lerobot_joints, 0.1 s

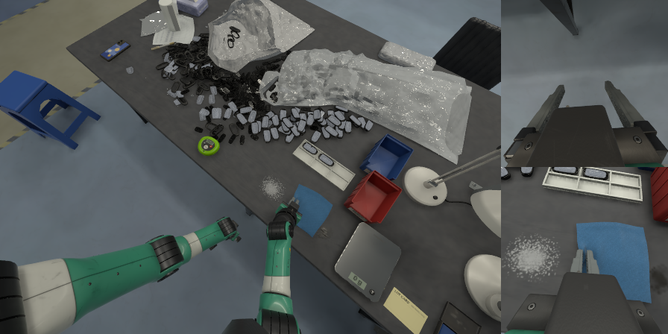R joints -31 26 42 -30 -35 47, 475 3 767, 64 5 -76, 7 -100 0, 7. L joints -17 9 38 0 -47 17, 219 131 606, 0 0 -100, 0 -100 0, 80. Torso joints 332. Base. Camera 242 37 1543, 27 24 -93, 65 -76 0
{"right_j1.pos": -30.8, "right_j2.pos": 26.5, "right_j3.pos": 41.7, "right_j4.pos": -30.2, "right_j5.pos": -34.9, "right_j6.pos": 46.6, "right_grip.pos": 8, "left_j1.pos": -17.4, "left_j2.pos": 9.0, "left_j3.pos": 38.0, "left_j4.pos": 0.0, "left_j5.pos": -47.0, "left_j6.pos": 17.4, "left_grip.pos": 100, "t1.pos": 331.7, "forward.pos": 0.0, "left.pos": 0.0, "turn_left.pos": 0.0}

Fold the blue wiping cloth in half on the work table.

{"right_j1.pos": -30.7, "right_j2.pos": 26.3, "right_j3.pos": 42.0, "right_j4.pos": -30.0, "right_j5.pos": -35.0, "right_j6.pos": 46.4, "right_grip.pos": 3, "left_j1.pos": -17.5, "left_j2.pos": 9.0, "left_j3.pos": 38.1, "left_j4.pos": 0.0, "left_j5.pos": -47.1, "left_j6.pos": 17.5, "left_grip.pos": 100, "t1.pos": 331.6, "forward.pos": 0.0, "left.pos": 0.0, "turn_left.pos": 0.0}
